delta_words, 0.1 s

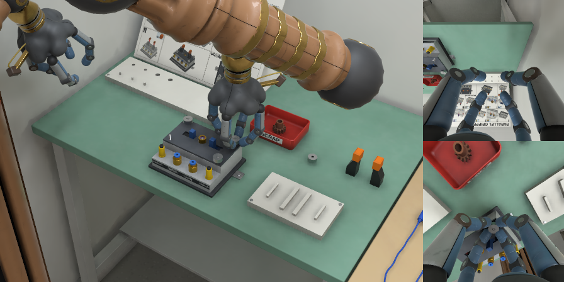R 61 1024 1181, 0 100 0, -42 0 -91, 20, tips 0 -20 178, 20 0 178, 0 19 178, -20 0 178. L -333 881 1279, 26 88 39, -94 33 -12, 50, tips 0 35 179, 35 0 179, 0 -35 179, -34 0 179. Base. Camera 1102, 0 66 75, 100 0 0

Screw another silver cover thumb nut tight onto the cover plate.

R away 1 tipaway 0 close 18t500509496i486500493m501485493r513500494 L right 0 close 1t500500499i500500500m500500500r500500500 B500500500
